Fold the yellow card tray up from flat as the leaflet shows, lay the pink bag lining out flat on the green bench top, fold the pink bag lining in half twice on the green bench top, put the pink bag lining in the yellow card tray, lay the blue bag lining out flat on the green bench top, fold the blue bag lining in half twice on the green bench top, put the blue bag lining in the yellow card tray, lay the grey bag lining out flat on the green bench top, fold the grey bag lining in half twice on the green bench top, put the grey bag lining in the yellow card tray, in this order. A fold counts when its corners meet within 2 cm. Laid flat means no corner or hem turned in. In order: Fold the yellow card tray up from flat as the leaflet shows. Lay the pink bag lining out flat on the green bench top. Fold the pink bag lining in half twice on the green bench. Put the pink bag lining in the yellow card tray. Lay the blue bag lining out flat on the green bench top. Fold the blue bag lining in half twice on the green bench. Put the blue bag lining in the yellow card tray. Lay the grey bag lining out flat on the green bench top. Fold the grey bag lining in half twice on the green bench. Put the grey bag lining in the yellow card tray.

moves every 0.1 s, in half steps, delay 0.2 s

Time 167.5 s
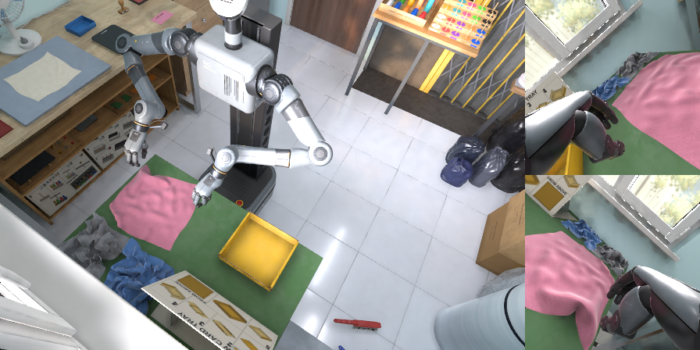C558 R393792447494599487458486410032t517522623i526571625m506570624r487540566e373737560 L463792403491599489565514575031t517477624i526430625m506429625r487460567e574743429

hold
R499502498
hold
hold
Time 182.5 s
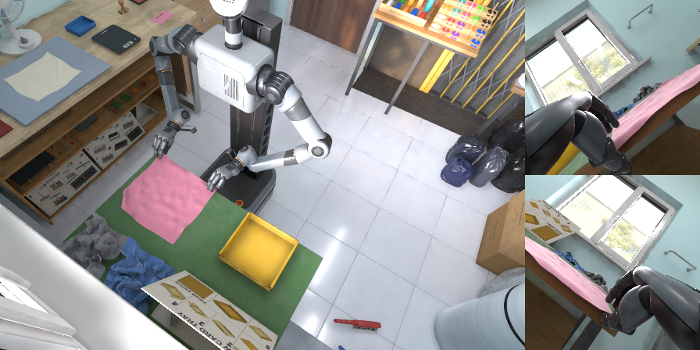C558 R408815470469567433472426439015t517530624i525561625m506561625r487540566e399754587 L469815430451567444544574551048t516501624i525436624m506436624r487460567e580759452

Lt500491499i500505500
Rt500502501r500500501 Lt500491500
Rt500504499i500497499m500497499r500500499 Lt500489500i500501500
Rt500502500i500500499m500499500r500500499 Lt500486500
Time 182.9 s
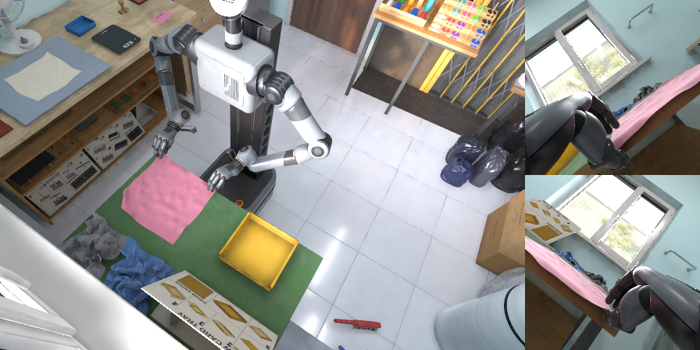C558 R408815470469567433472426439010t517533624i525559625m506559625r487540567e399754587 L469815430451567444544574551035t517492623i525440625m506440625r487460567e580759451

R499500498i500501500 Lt500485500
Rm500502501 Lt500485500
Rm500501500 Lt500486500
Lt501495499i500504499m500504499
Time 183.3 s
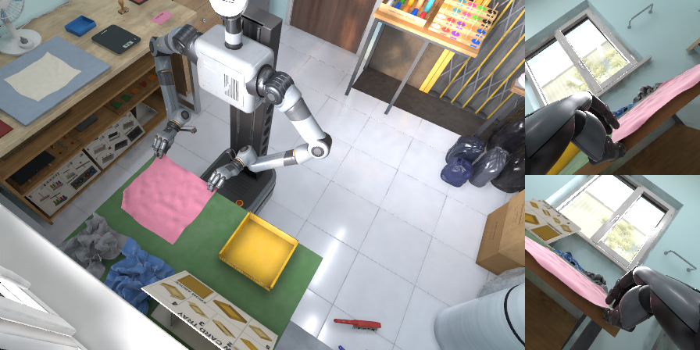C558 R407815470469567433472426439008t517535624i525559625m506558624r487540566e399754587 L469815430451567444544574551019t517476624i525441625m506441625r487460567e580759451

Lt501491497i499509498m500509497r500500497
Lt501496498i499507499m500508498
Lr500500497
L499500498r500500498
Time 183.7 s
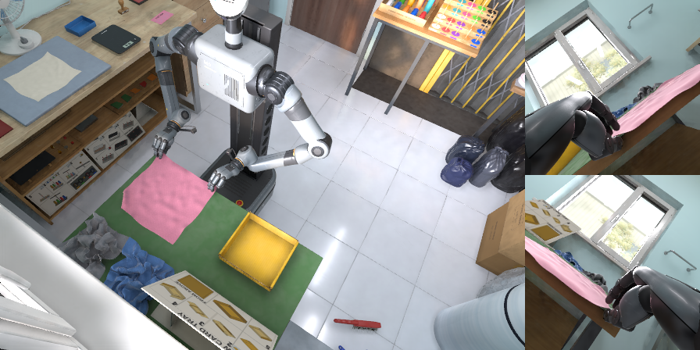C558 R407815470469567433472426439009t517535624i525560625m506559624r487540566e399754587 L469815430451567444544574551004t517468622i524447623m506448623r487460564e580759452

Rt500499500 Lt499498502i501493501m500492502r500500503
Rt499500500i499494500m500496500 Lt499504501i500502501m500502502
Rt499500500 Li500502501m500502501
Rt500501500i499494500m500495500 Lm500505500
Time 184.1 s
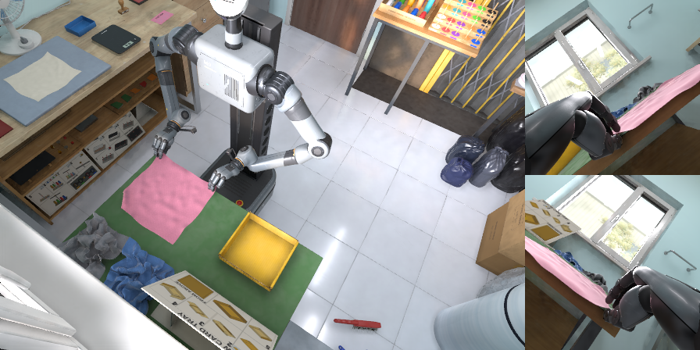C558 R408815470469567433472426439008t517534624i525559625m506558624r487540566e399754587 L469815430451567444544574551007t517468624i524444625m506445624r487460566e580759452

Ri499493499m500495500 Lt500497500i500504499m500501499
Ri499494499m500495500 Lt501490499i500503499m500502499r500500499
Ri499494499m500495500 Lm500502499r500500498
Rm500495500 Lt501491498i500502499r500500497
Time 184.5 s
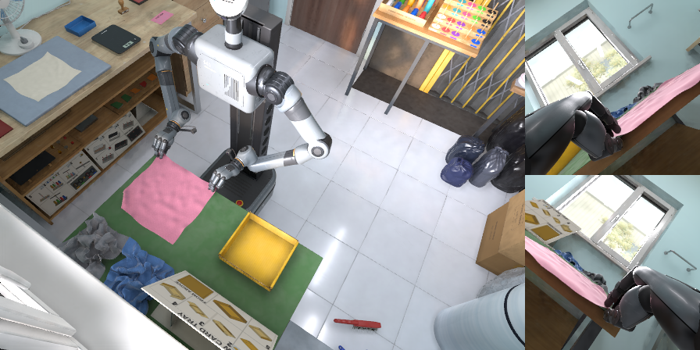C558 R407815470469567433472426439001t517534624i524551625m506552625r487540566e399754587 L469815430451567444544574551003t516470624i524450624m506450624r487460567e580759451

Rt501508498m500498499 Lt501492498i500502499m500502499
Rt501511497i500496498m500498498r500500498 Lr500500498
Rt501510498r500500497
Rt501509498
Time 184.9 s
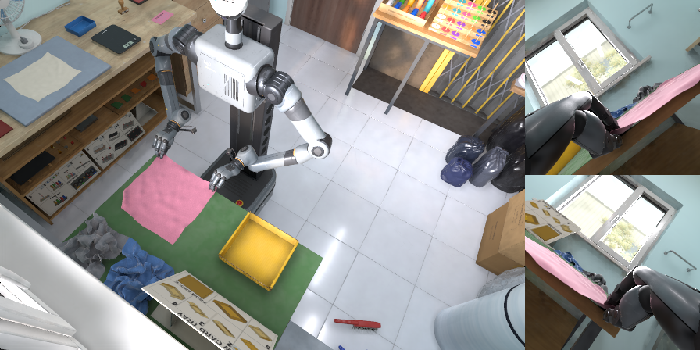C558 R408815470469567433472426439000t517535624i524550625m506549624r487540566e399754587 L469815430451567444544574551000t517467624i524452624m506451624r487460564e580759452

Rr500500497
Rt501509497i499494498m500498499r500500497
R495490494505500497500t501510497m500497499 L494488492503500496500
R489464483514500493500r500500497 L489462481511500490500
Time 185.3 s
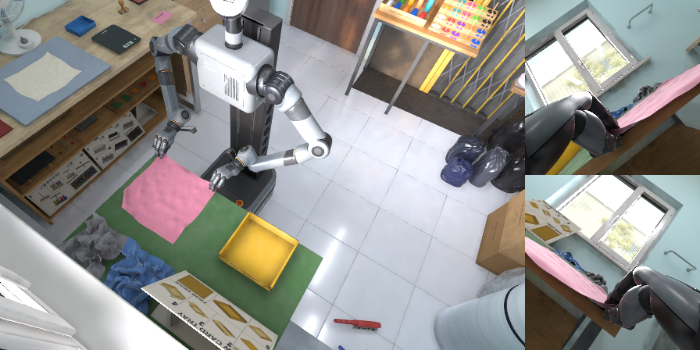C558 R408815470469567433472426439000t517536624i524551625m506549624r487540562e399754587 L469815430451567444544574551000t517467624i524452624m506451624r487460563e580759452

R481440465522500489500t501509497m500498499 L480438463517500485500
R473428444523500489500r500501498 L469424442518500482500i500501500m500501500e505468464
R470424434524500490500e473498473 L467422436520500481500t501492498r500499499e493470454
R469420431524500490500t501510497i499494498m500497499r500501499e451494450 L465420433521500483500t501492498i500504499m500502500r500499498e486470449
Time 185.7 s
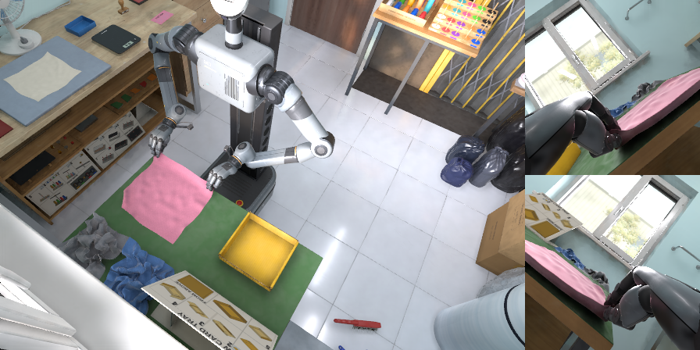C558 R404804464473577442467436430000t517536624i524550625m506549624r487541559e397752588 L466804423458577452550564558000t517466623i524451624m506452623r487460563e582754447

R469422431523500489500t501511497r500501499e437486435 L466422434521500483500t501491497i500505498m500503499e477470444
R467424432523500489500t501512496i499493497m500496498 L466422434519500484500t501490497i500506498r500500498e469466437
R466426434521500492500t501513496i499492497 L467424436515500486500t501488496m500504498e465464437
R467426436515500495500t502515495m500495497 L465426437510500488500t501487496i499507498e462464441
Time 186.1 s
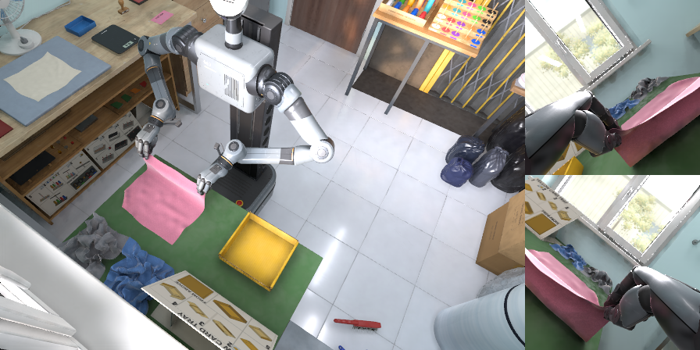C558 R397788449480588456463452421000t517536624i524550625m506548624r487542558e385749574 L458788409468588464558548566000t517465623i524451624m506453623r487459561e578747435

R465424437511500495500t502516495i499491497r500500501 L463424438507500492500t502486495m500505497r500499499e459466447
R461424439t502517494i499491496m500494497 L461424439505498496500t502485495i499508497r500499499e458468451
R460426440504502498500t502518494i499490496 L461424439504498498500t502483495i499508497m500506497r500499498
R460426440r500500499 L461424439t502482494i499509496
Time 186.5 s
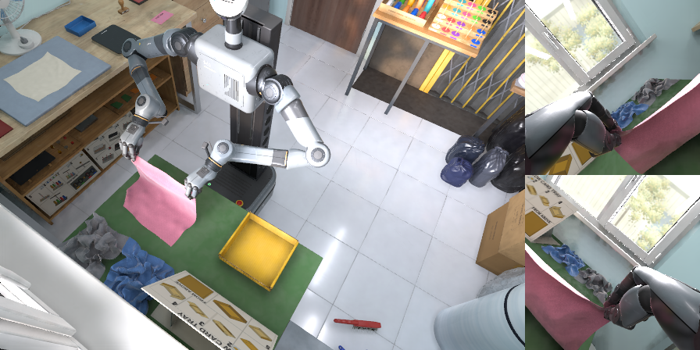C558 R388770434484592464462460417000t516537624i524548624m506548624r487542559e375742559 L449770393474592470560540569000t516465623i524452624m506453623r487458559e569740424

R460424437502500499500t503520493i499490496m500493496 L460426437502500499500t502481493m500507496r500500498
R460426435t503521492m500492496r500501498 L460428437t502482494
R457430434 L460430435t503480493i499511495m500508496
R453436432t503521492 L455434431r500499499e449470469
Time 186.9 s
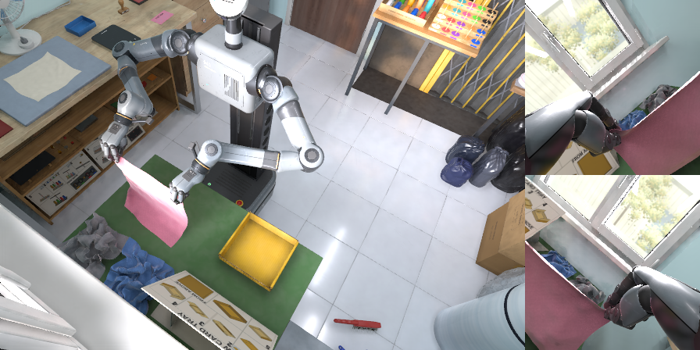C558 R380756422484593465461462416000t516537624i524548624m506548624r487542558e370737545 L442756382475592471561538570000t516464623i524451624m506453623r487458558e559734416

R453440427 L453440427
R453448425496500502500e498474432 L453448425498500501500
R450452424 L452452423497500504500
R450452424496500502500 L451452422495500504500
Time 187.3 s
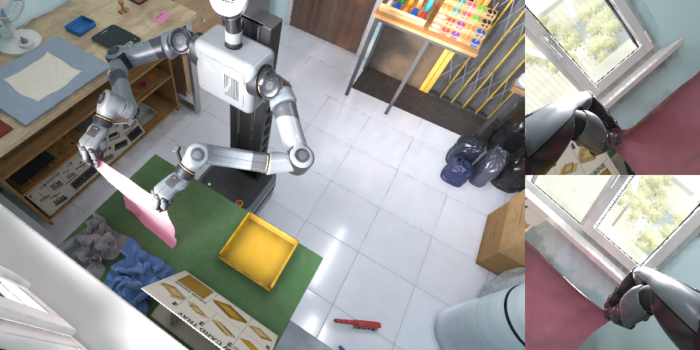C558 R370743406484592465462462416000t516537624i524548624m506548624r486543557e369732530 L432744366475592471561538570000t517463623i524450625m506453624r486457557e547728409

R459460438495500503500 L460462437
R478482468 L480480468
R495496494
Rt503519493m500493496 Lt502483494i499511496m500507496
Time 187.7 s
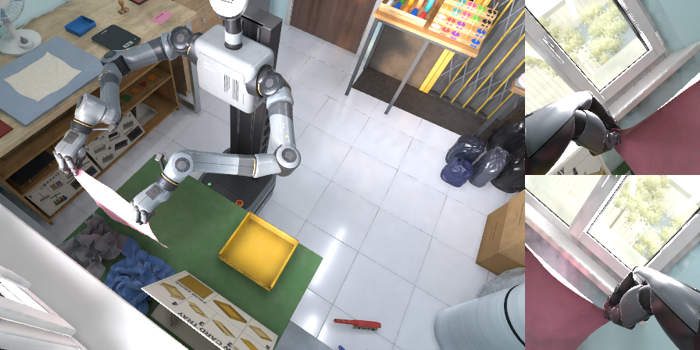C558 R362736393483592463462460417000t516537624i524548624m506548624r486543557e370728519 L423736353474592470560540569000t517463623i524450625m506453624r486457557e537725407

Rt502513496i499494498m500496498r500500499 Lt501489497i499508497m500504498
Rt502511497i500495498m500497499 Lt501492498i499506498m500503499
L498502496
R497504499 L498504496t501491497
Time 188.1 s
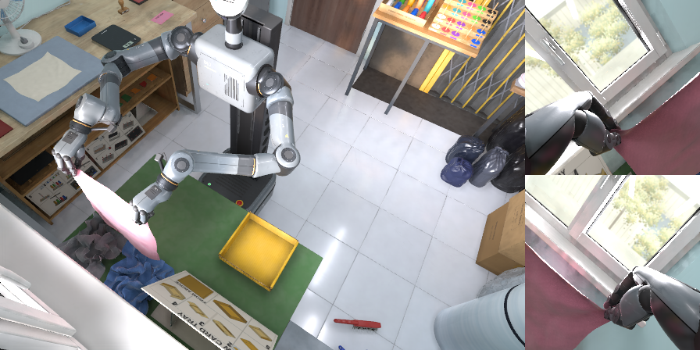C558 R362736394483591463462459417000t516537624i524548624m506548624r486543556e370728519 L424736354473591470560541569000t517464624i524450625m506453624r486457557e537725407

Lt501490497i499507497m500504498
hold
hold
hold
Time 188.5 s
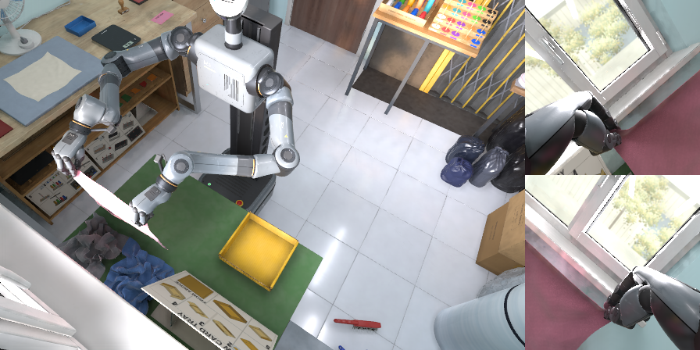C558 R362736394483591463462459417000t516537624i524548624m506548624r486543556e370728519 L423736353473591469560541569000t517464624i524450625m506453624r486457557e536726407

hold
hold
R500500500
hold
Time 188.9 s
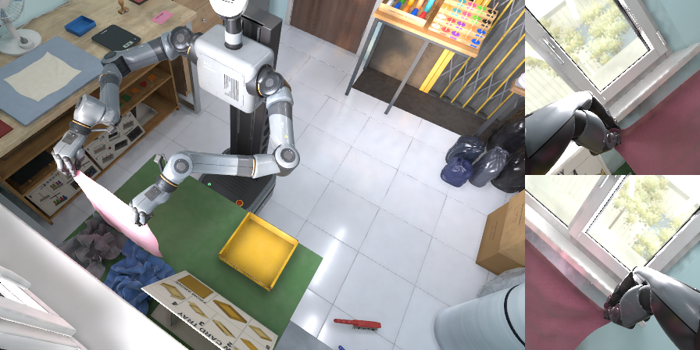C558 R362736394483591463462459417000t516537624i524548624m506548624r486543556e370728519 L423736353473591470560541569000t517464624i524450625m506453624r486457557e536726407

hold
hold
hold
hold
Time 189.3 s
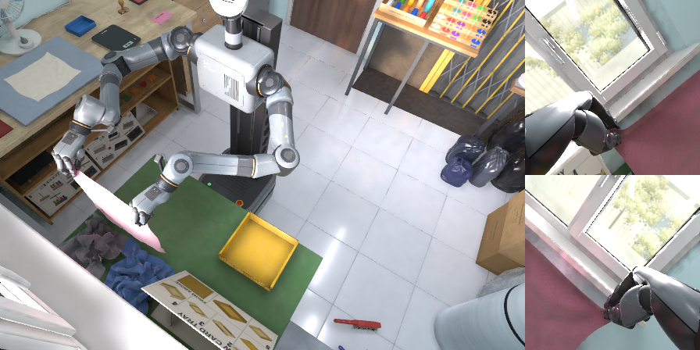C558 R362736394483591463462459417000t516537624i524548624m506548624r486543556e370728519 L423736353473591470560541569000t517464624i524450625m506453624r486457557e536726407

hold
hold
hold
hold
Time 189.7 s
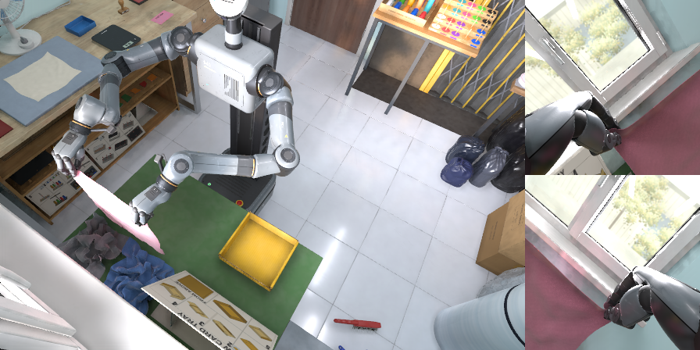C558 R362736394483591463462459417000t516537624i524548624m506548624r486543556e370728519 L423736353473591469560541569000t517464624i524450625m506453624r486457557e536726407

hold
hold
hold
hold
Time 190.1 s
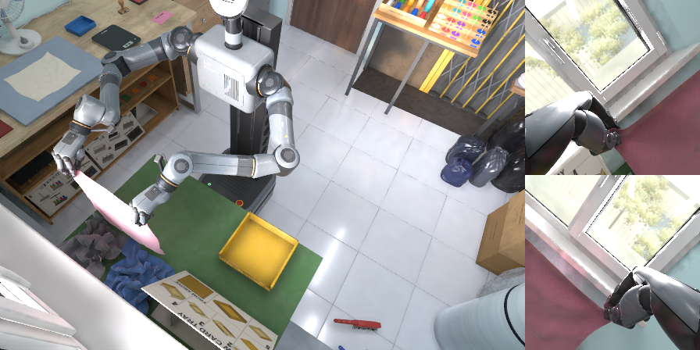C558 R362736394483591463462459417000t516536624i524548624m506548624r486543556e370728519 L423736353473591469560541569000t517464624i524450625m506453624r486457557e536726407

hold
hold
hold
hold
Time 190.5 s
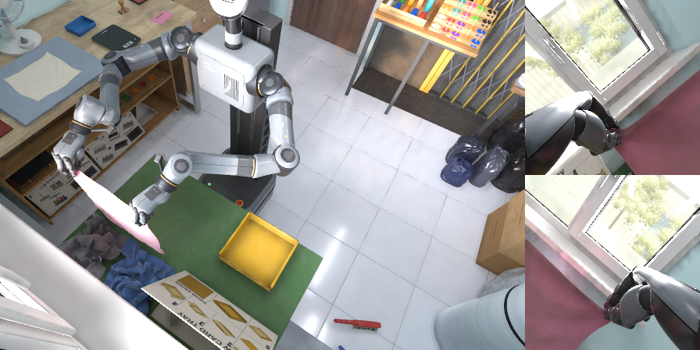C558 R362736394483591463462459417000t516536624i524548624m506548624r486543556e370728519 L423736353473591469560541569000t517464624i524450625m506453624r486457557e536726407

hold
hold
hold
hold
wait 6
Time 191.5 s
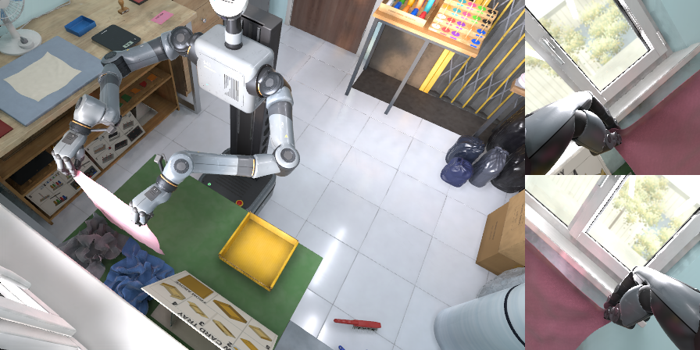C558 R362736394483591463462459417000t516536624i524548624m506548624r486543556e370728519 L423736353473591469560541569000t517464624i524450625m506453624r486457557e536726407

hold
hold
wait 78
R516512523 L515512522
R529524546502502499500 L528524544
